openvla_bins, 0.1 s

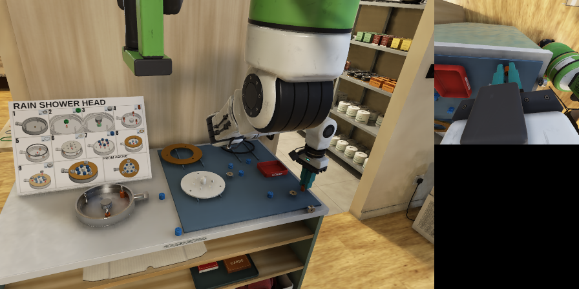R 319 140 1017, -7 88 47, 56 42 -71, 12. Base. Camera 1463, 7 -88 -47

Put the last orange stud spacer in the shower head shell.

128 121 125 128 128 128 23 128 128 128
